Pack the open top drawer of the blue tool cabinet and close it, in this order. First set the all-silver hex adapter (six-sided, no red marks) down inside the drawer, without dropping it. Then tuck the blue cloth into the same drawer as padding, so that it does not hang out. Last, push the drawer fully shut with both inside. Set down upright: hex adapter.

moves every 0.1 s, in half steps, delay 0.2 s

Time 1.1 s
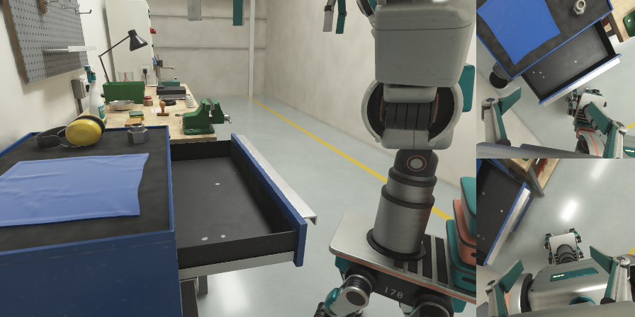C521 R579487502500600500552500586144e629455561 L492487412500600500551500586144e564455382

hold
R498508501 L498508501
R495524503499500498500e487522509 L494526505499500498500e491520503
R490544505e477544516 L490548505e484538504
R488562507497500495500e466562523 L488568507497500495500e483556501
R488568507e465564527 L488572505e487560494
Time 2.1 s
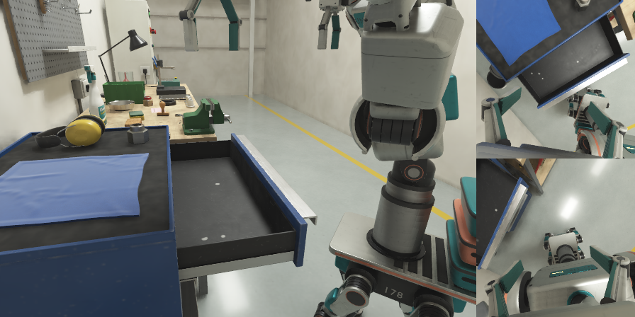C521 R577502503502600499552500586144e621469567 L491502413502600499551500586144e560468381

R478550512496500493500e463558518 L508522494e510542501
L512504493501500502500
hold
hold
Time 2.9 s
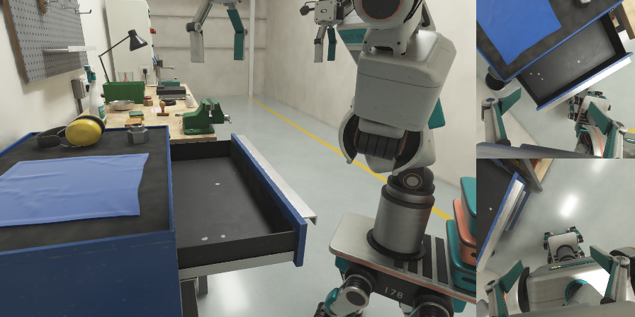C521 R574510504505600497552500586144e616478570 L492506412500600500551500586144e562475380

L491502508501500502460e485510494
L473514519503502503460e466522488
L449530537505502506500
L435540550507504506478
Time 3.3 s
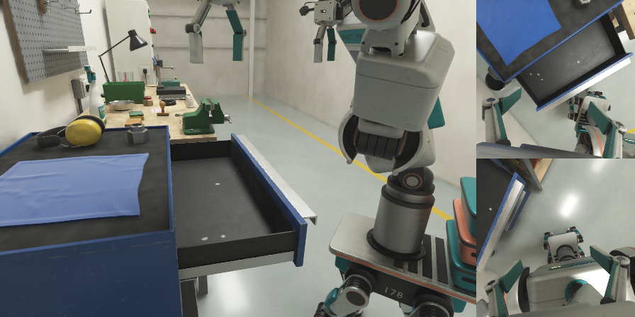C521 R575510504505600497552500586144e616478570 L491507414499600500552500586117e560476380

L429542558506504508500
L423544563507504510500
L417546561507504510500
L416548559507504510500e436532519
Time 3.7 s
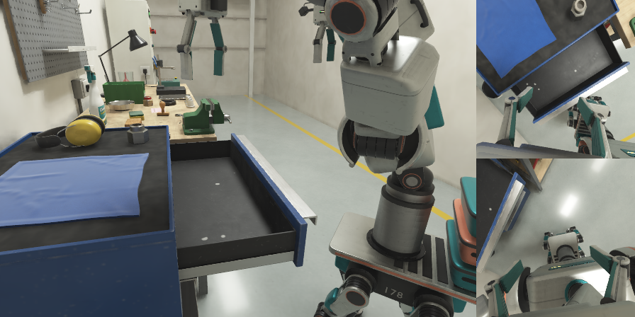C521 R575510504505600497552500586144e616478570 L480513423496600503554500584104e550481382

L418546557507504510500
L418544559509504511500
L418546559509504511500
L419546562509504511500
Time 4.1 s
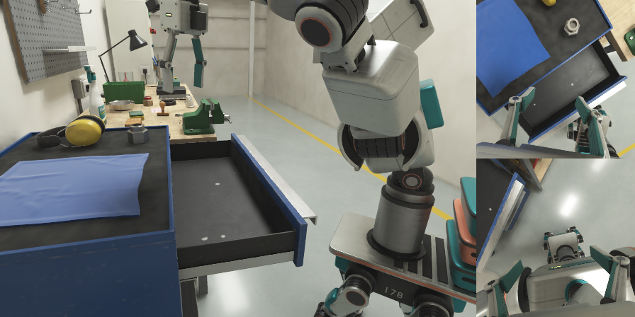C521 R575510504505600497552500586144e616478570 L466521433491599507556499583095e539485387

L419546562507506512500
L419544562507506512500
L417544561507504512500
L415544563507504510500e446536549
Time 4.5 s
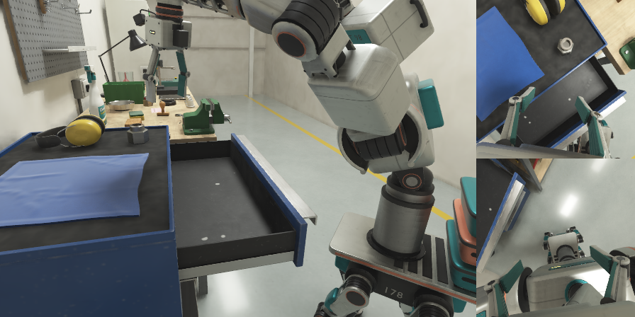C521 R574510504505600497552500586144e616478570 L452529444485598511558499581095e530490394

L413542562507504510500
L415542561507504510500
L424538553507504510500
L436532546505504510500
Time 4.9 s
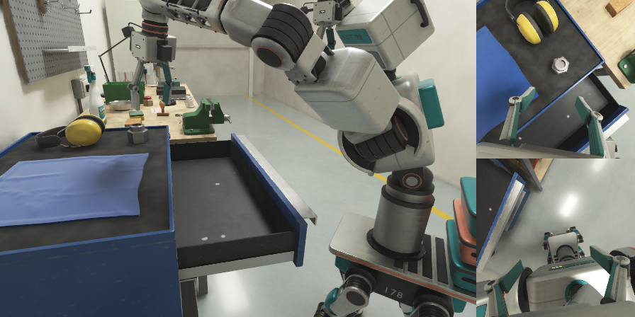C521 R574510504505600497552500586144e616478570 L438536454481597515560499580095e521495404

L452524534506502508500
L467516526504502507500
L481508515
hold
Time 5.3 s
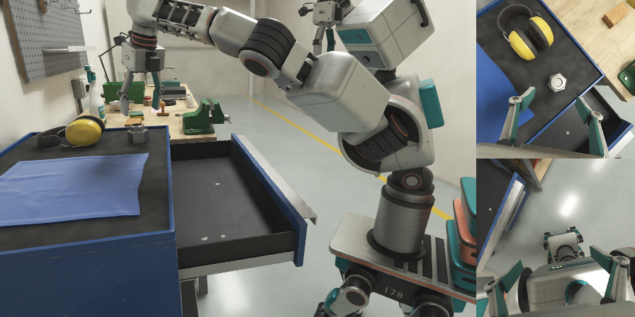C521 R574510504505600497552500586144e616478570 L429541461477596519561499579095e517500411

L497502503
hold
hold
hold
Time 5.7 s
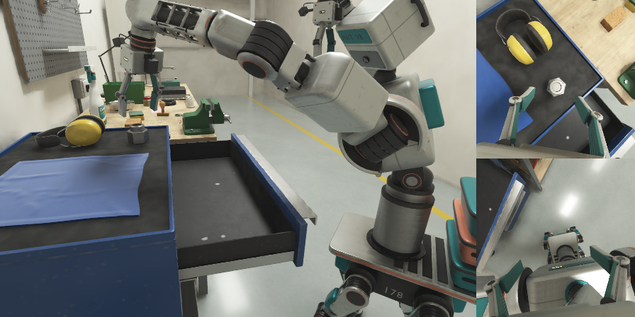C521 R574510504505600497552500586144e616478570 L428542462476595519561500579095e516500412

L499510502
L497522503500502500500
L494538507
L491548508500502500500
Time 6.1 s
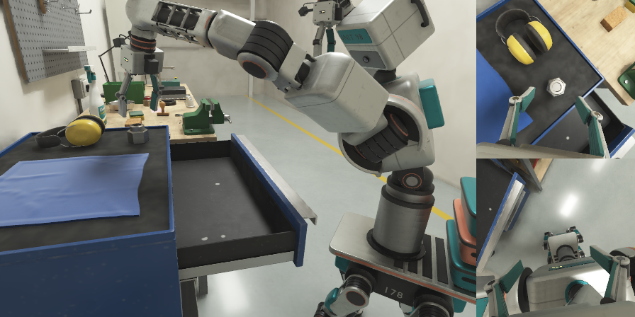C521 R574510504505600497552500586144e616478570 L428543462476595519562500579095e516501412

L491554510500502500500
L493556510
L493556510500502500500
L491556510500504500500
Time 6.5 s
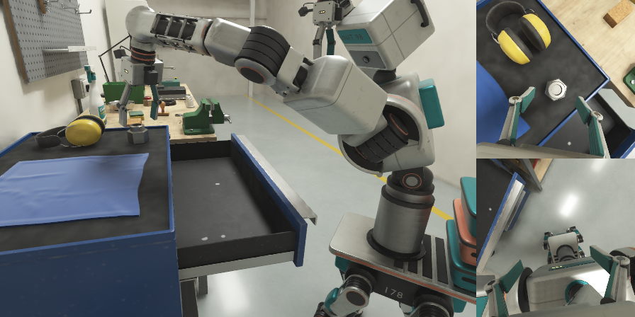C521 R574510504505600497552500586144e616478570 L426552464476595519563500578095e514504410

L491548510e488526490
Re500500500 L493542508
L496528505e493516490
Re496508499 L498526501
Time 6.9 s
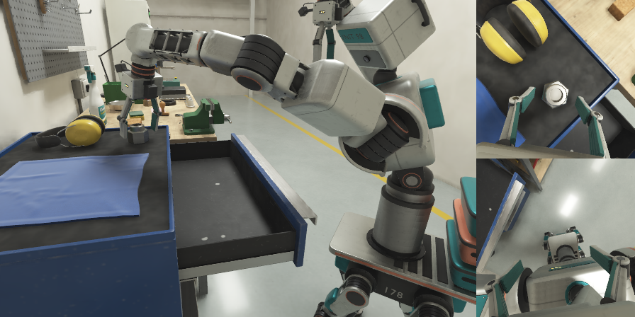C521 R574510504505600497552500586144e616477570 L425560466477595520564500577095e512507409

L494514505e501500496
hold
L500496500501502502500
hold
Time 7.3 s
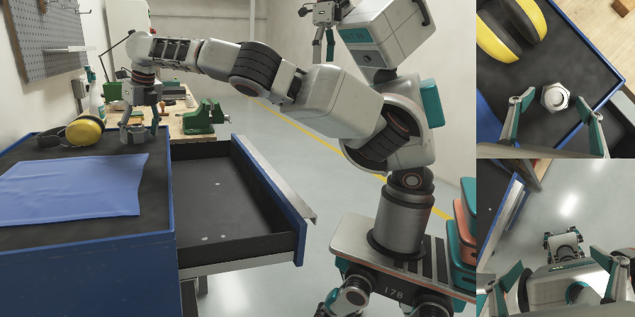C521 R574510505505600497552500586144e616477570 L424563466477595520564500577095e511509409

hold
L498506501
L500498500500500500460
L502494499500500500460
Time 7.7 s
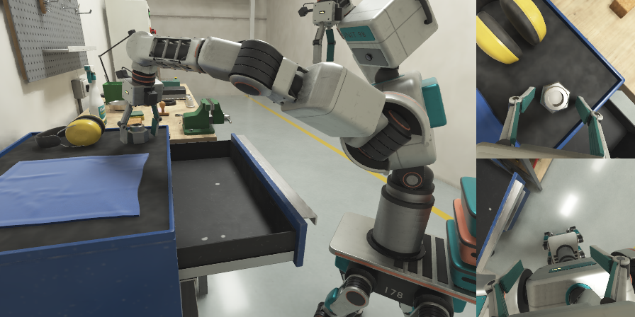C521 R574510505506600497552500586144e616477570 L424564466476595520565500576095e512509409

L500498500500500500460
L498504499501500498460
L498502499500500500477
L502500501
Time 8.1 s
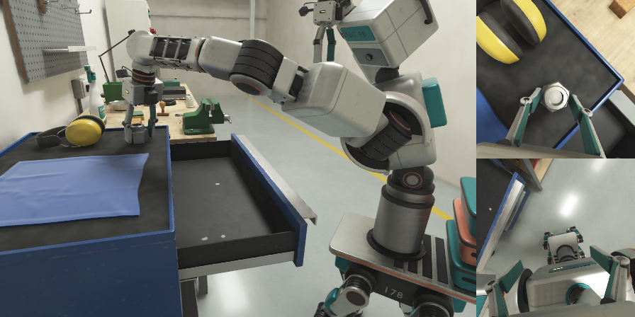C521 R574510504505600497552500586144e616477570 L424563466476595520565500576055e512509409

hold
hold
hold
hold
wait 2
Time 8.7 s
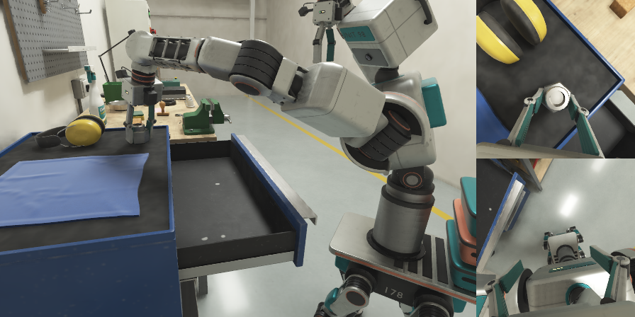C521 R574510504505600497552500586144e616477570 L425563466476595520565500576055e512509409

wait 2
L499486502
L502470501e502496509
L502444501
L506424502
L515414505501502502500
L532424505501504502500
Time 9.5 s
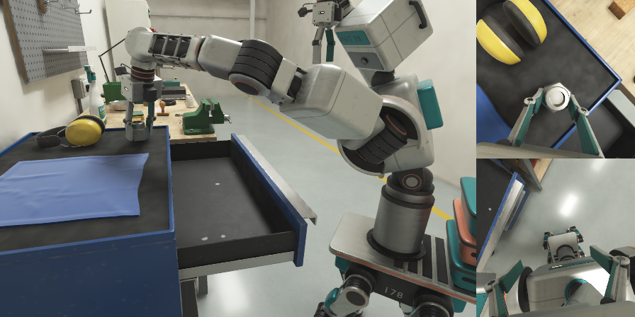C521 R574510505506600497552500586144e615479570 L424558466477595520565500576055e512508411

L550456508500508500500
L561488514501512498500
L572498517501514498500
L582494518500516500500e522488438
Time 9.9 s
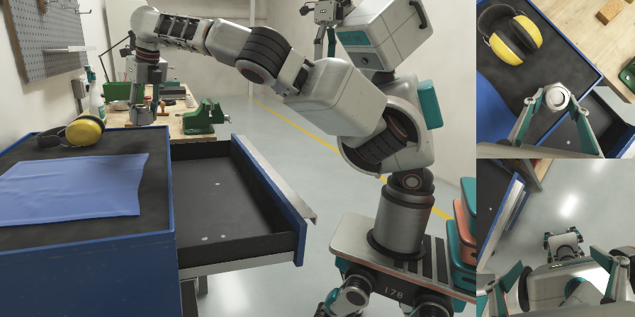C521 R574510504505600497552500586144e615479570 L431549467477595521568500574055e516502408

L588492520500516500500
L586500521500516500500
L582510520501516498500
L580510519501516498500
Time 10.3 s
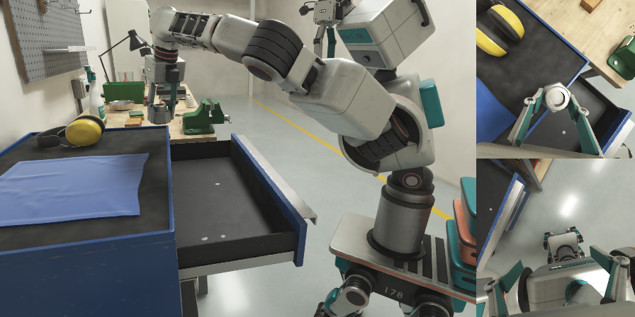C521 R575509504505600497552500586144e616477570 L446549470479595523574500567055e520500398

L584498519502516499500
R507496498 L587492517502516501500
L584498519500514500500
L578508519499514498500
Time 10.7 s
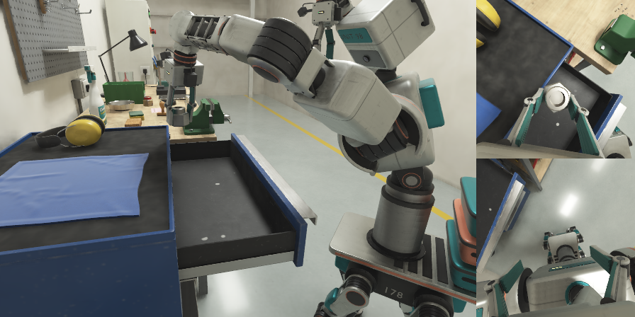C521 R575510504505600497552500586144e616477570 L460550473481595525580500560055e523500390

L568516516501514498500
L559520513500512500500
L541538508502508501500
L524558505e490530485
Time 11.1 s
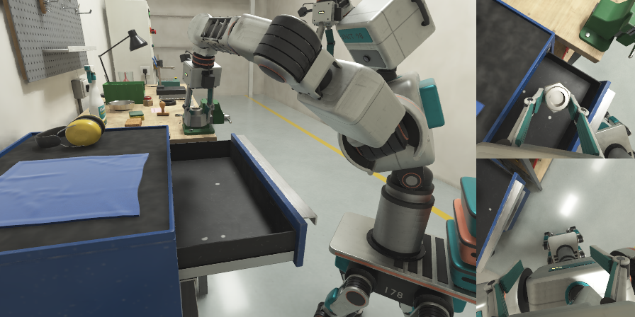C521 R574510504505600497552500586144e616478570 L472553476483595526585500553055e525500386

L510576501501502498500
L506580500
L504576499
L504572499
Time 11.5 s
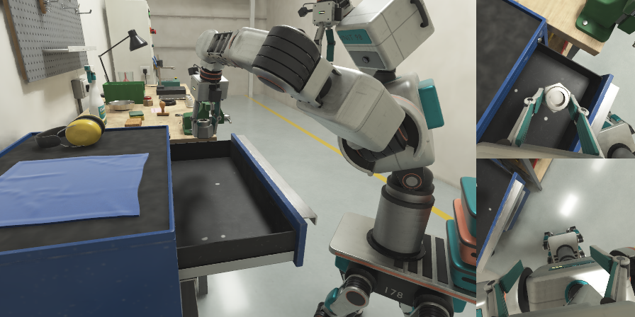C521 R574510505506600497552500586144e615478570 L475566477485595526586500552055e523505384

L503576497
L501580498e480544490
L502570501e468580482
L504554501e462608480
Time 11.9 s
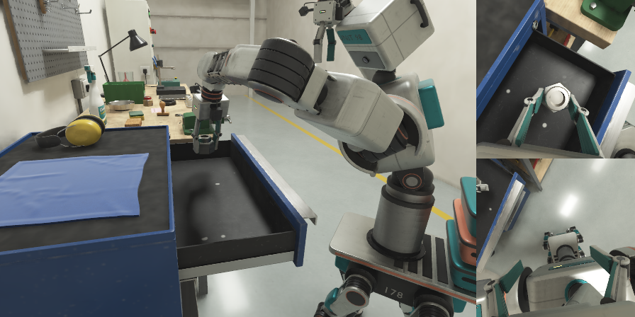C521 R574510505505600497552500586144e616478570 L475580477484595526586500552055e520510383

Re500498500 L502540499e468602480
L499532496e479580486
hold
L503500497
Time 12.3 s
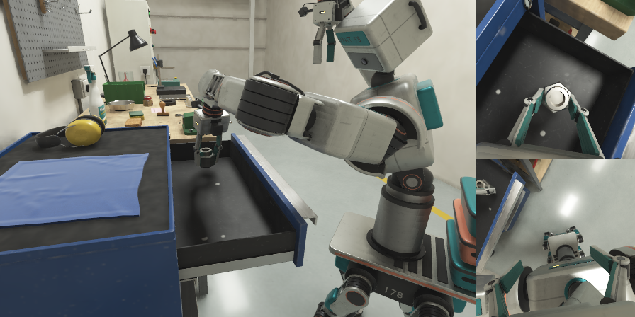C521 R574510505505600497552500586144e616478570 L475589477484595526586500552055e514527380

hold
L500500500
hold
hold
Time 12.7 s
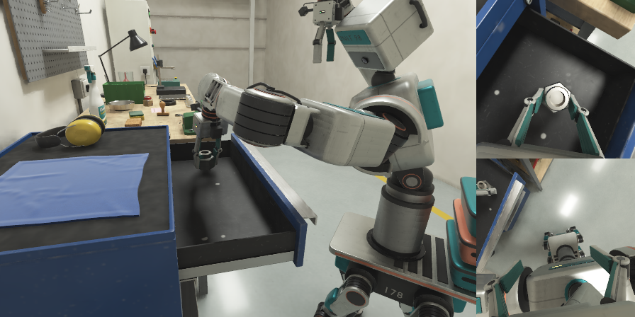C521 R574510505506600497552500586144e615479570 L475590477485595526586499552055e514529380

L502494501
L499500502
L499502502
L502500501502502501500
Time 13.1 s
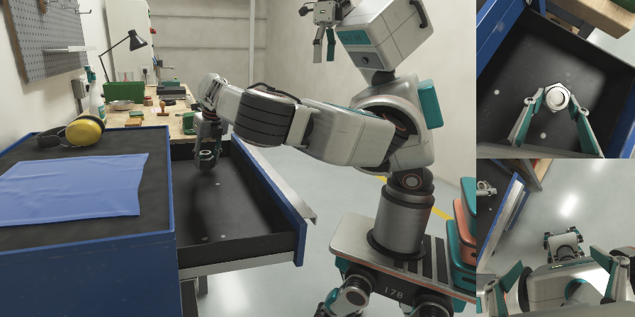C521 R574510504505600497552500586144e615478570 L475590477485595526586500552055e514529380

L504500499
L502502499
L502504501499502502500
L500502500
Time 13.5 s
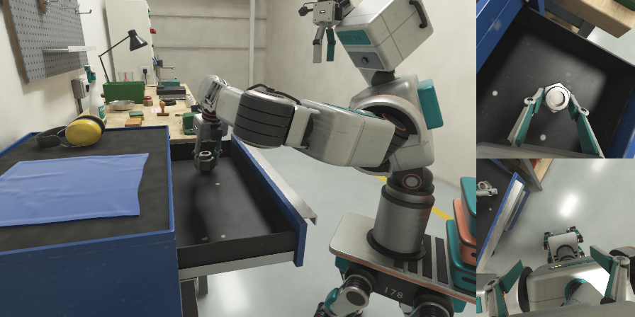C521 R574510504505600497552500586144e616478570 L475591477485595527586499551055e514529380

L502502501
L502502501
L502504501502502501500
L502502501
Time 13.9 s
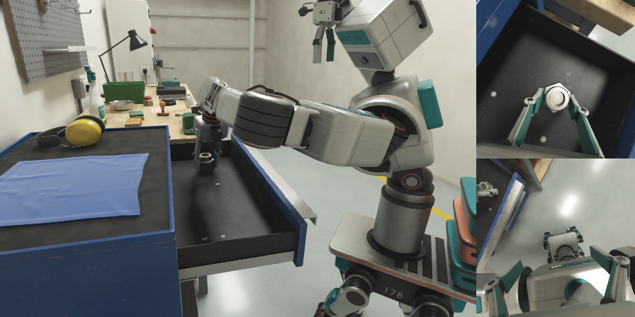C521 R574510504505600497552500586144e616478570 L475593477484595527586500550055e514530380

L502502499
L502502499
L501504498500502500500
L500506500
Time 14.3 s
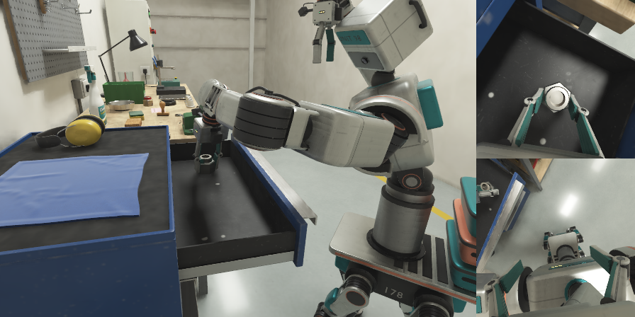C521 R574510504505600497552500586144e616478570 L475594477484595528587500550055e514530379

L500496500500500500500
hold
hold
hold
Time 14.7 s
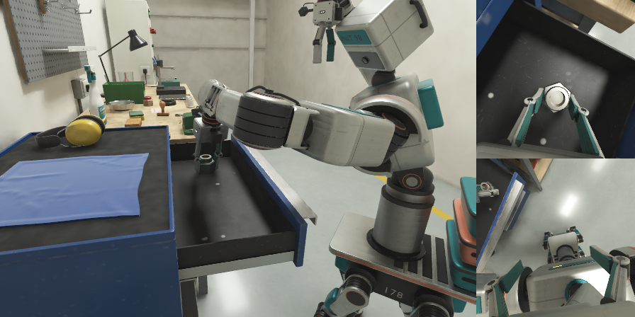C521 R574510505505600497552500586144e615479570 L475594477485595527587500549055e514530380

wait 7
L500500500500500500535
hold
hold
hold
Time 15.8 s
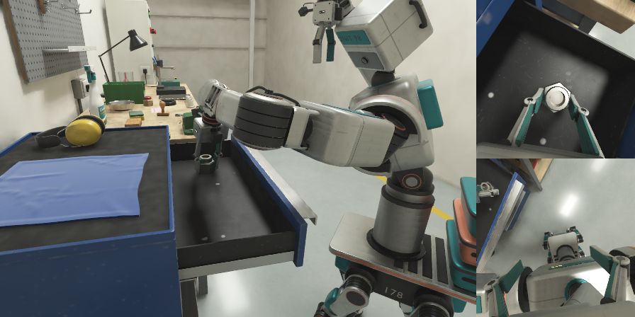C521 R574510504505600497552500586144e616478570 L475594477485595527587500549055e514530380

hold
hold
hold
hold
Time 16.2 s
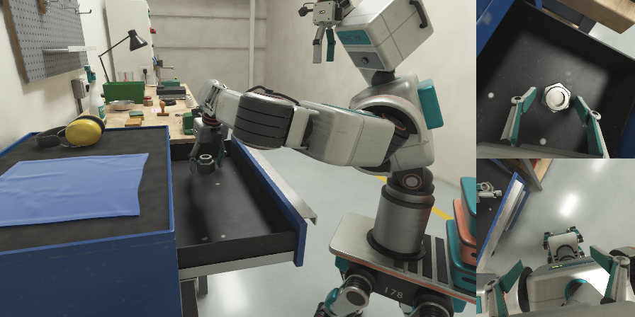C521 R574510504505600497552500586144e615478570 L475594477485595527587500549090e514530380

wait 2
L500492500
L500478500500502500500
L500460500
L500442500
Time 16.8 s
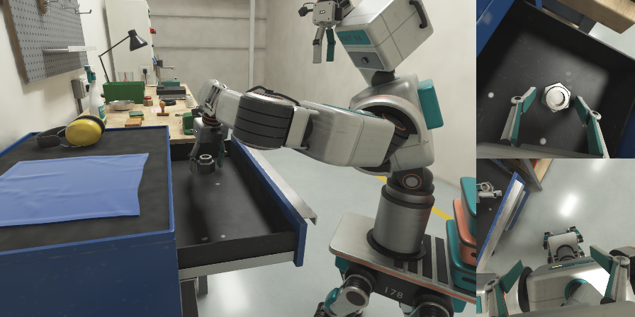C521 R574510504505600497552500586144e615478570 L475593477485595527587500549090e514530380

L500430500
L500424500
L500422500
L500422500e506474508
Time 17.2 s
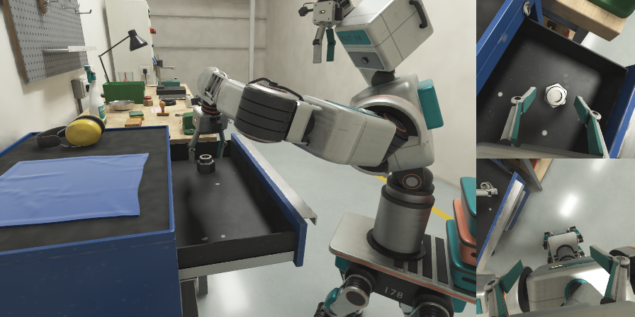C521 R574510504505600497552500586144e616478570 L475582477485595528587500549090e515525380

L499422502
L499422502
L501424502
L504432501
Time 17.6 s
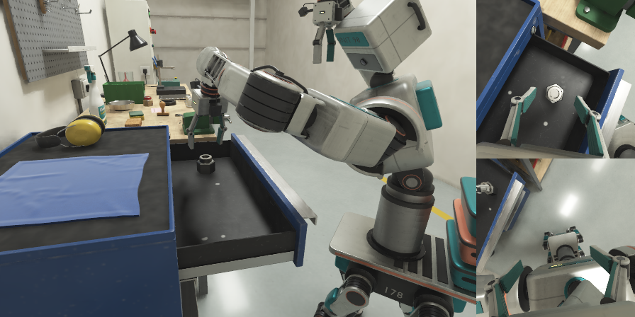C521 R574510505505600497552500586144e615479569 L475569477485595528587500549090e516520382

L502450501
L498468501
L498482499
L500488500
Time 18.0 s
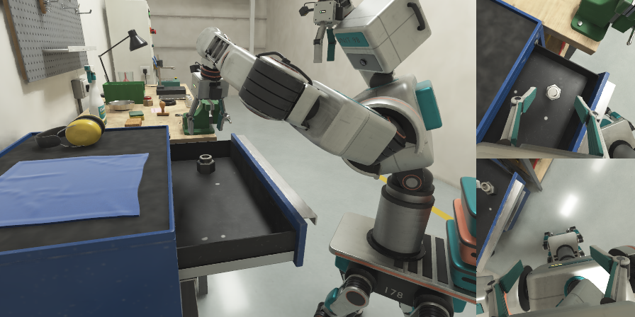C521 R574510504505600497552500586144e615479569 L475559477485595528587500549090e517515383

hold
hold
hold
hold
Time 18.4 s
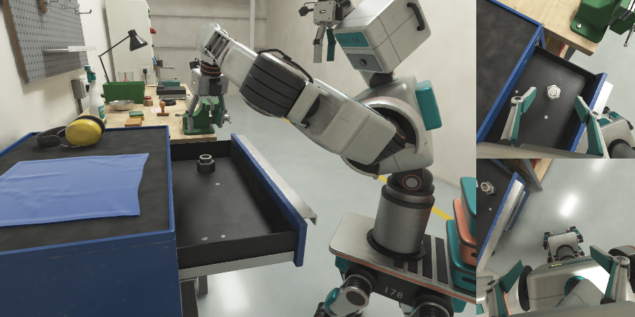C521 R575510504505600497552500586144e615479569 L476558477485595528587500549090e518515384

Re501492502 L492492483500494500500e509488490
L483486466500486500500
L468480440500476500500
L460478424498468499500
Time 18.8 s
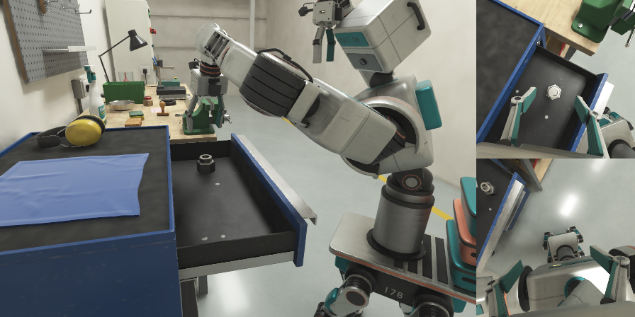C521 R574510505505600497552500586144e616478569 L474557475484595527586500551090e519513382

L451474413498464499500
L448470408498462499500e519504470
L451464404500462500500
L451466404498462499500
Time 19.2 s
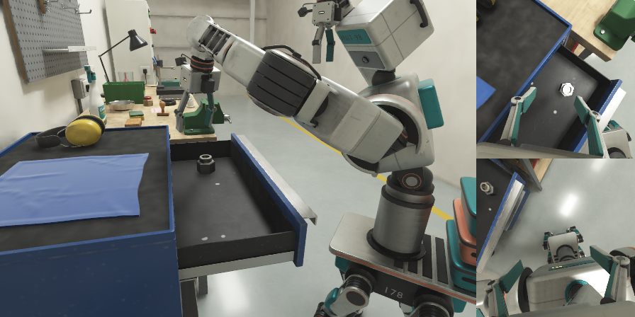C521 R574510505506600497552500586144e615478570 L466553462480595523574500567090e522513377

L448470408498462499500
L450470408496462499500
L450468408498462499500
L447470409498462499500e505492497
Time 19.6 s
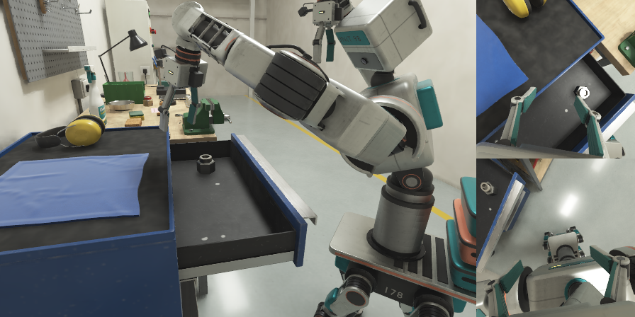C521 R574510505505600497552500586144e615479570 L457547445476595518557499582090e525513373

L445480411498462499500
L445488411498462499500
L446498409496462499500
L444506408497462497500
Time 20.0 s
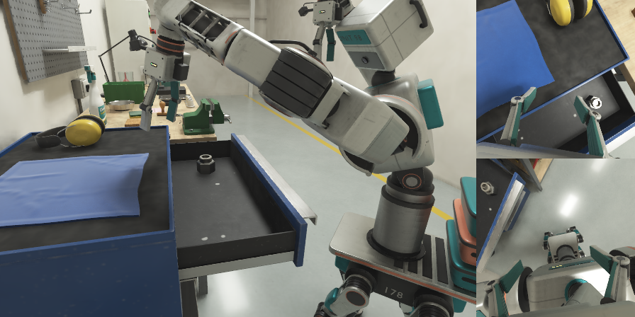C521 R575510504505600497552500586144e616478570 L448543430473596512538499593090e526512372

L442512408499462498500
L440516407498462499500
L440518407498462499500e483508514
L441518410498462499500
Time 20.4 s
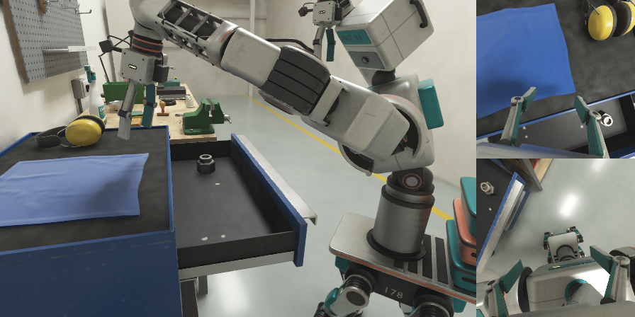C521 R574510504505600497552500586144e615478570 L438545414473596505516499599090e525512374

L442518412498462499500
L444520415498462499500
L447530426498468499500
L452540442498474499500
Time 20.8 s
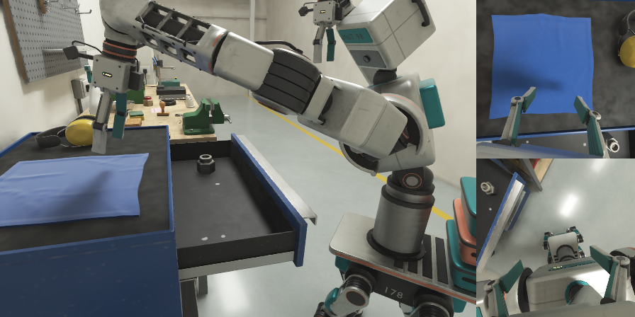C521 R574510504505600497552500586144e616478570 L428548399474597499493499600090e521512378

L462548460499484502500
L472550475499490502500
L481546488
L487536496
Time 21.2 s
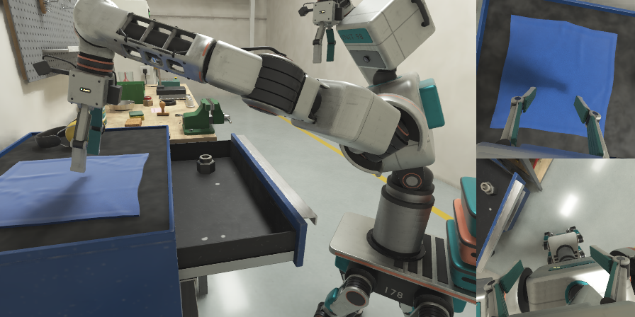C521 R574510504505600497552500586144e616478570 L421555391475597496481500598090e517515383

L492524500
hold
hold
hold
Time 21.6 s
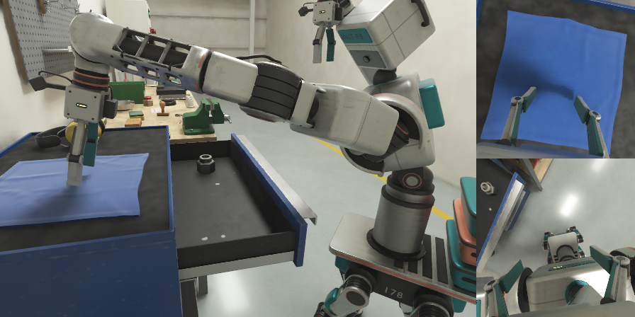C521 R574510504505600497552500586144e616478570 L419560390474597495481500598090e517518382

hold
L500502500
L500506500
L498508499
L498510499
L496508499
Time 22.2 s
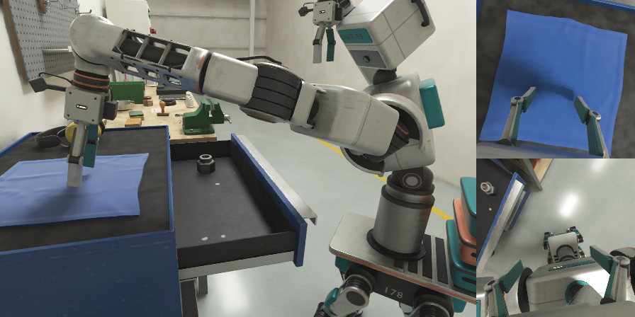C521 R574510504505600497552500586144e616478570 L419561390474597495481500598090e517518382

L498508499
L498508499
L498508499
L498508499
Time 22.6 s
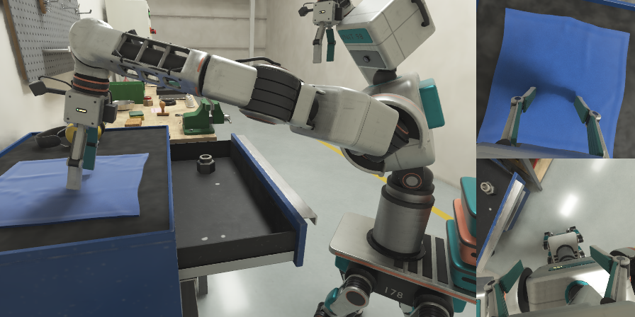C521 R574510504505600497552500586144e616478570 L418562390474597495481500598090e516519382

L498508499
L498508499
L498508499
L498508499
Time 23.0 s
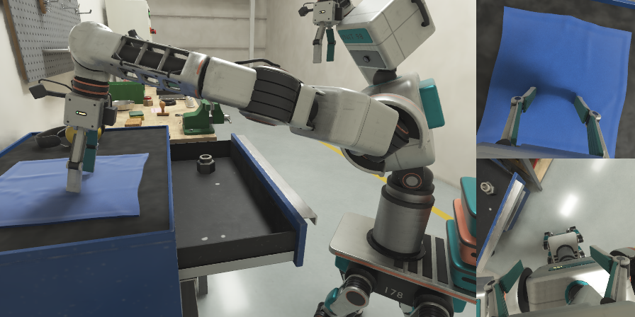C521 R574510504505600497552500586144e616478570 L418564390474597495481500598090e516519382

L498508499
L498510499
L496510499
L500500500
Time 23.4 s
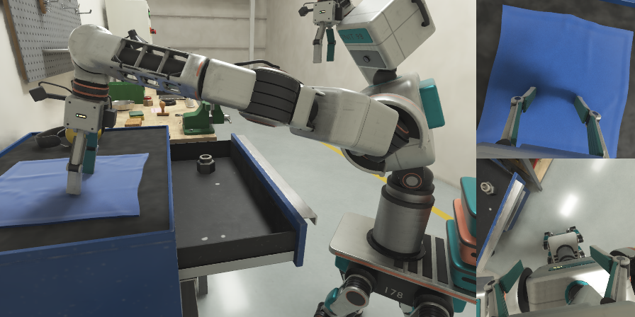C521 R575510504505600497552500586144e616478570 L418565390474597495481500598090e516520382

hold
hold
hold
hold
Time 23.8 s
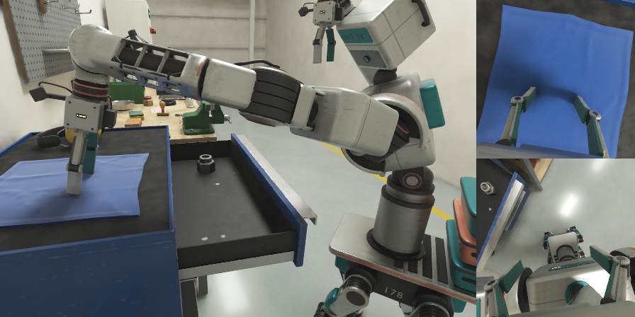C521 R574510505505600497552500586144e615478570 L418565390474597495481500598090e516520382

L498502499
hold
L498504499
hold
hold
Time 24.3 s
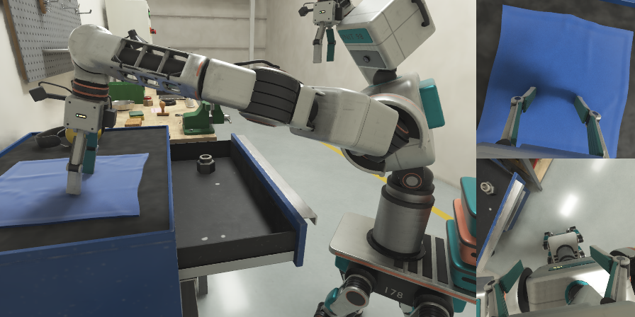C521 R575510504505600497552500586144e616478570 L418565390474597495481500598090e516520382

L498506499
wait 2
L498506499500502500490
L498506499500502500490
L498506499500500500490
L499508498500500500490
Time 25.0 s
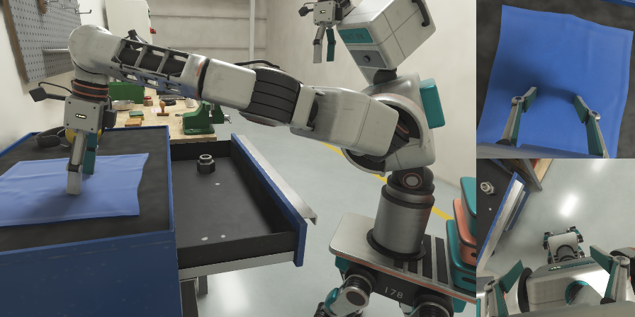C521 R575510505505600497552500586144e616478570 L418564390474596495481500598081e516520382

L499508498500500500490
L499510498501500498490
L499510498501500498496
L499510498
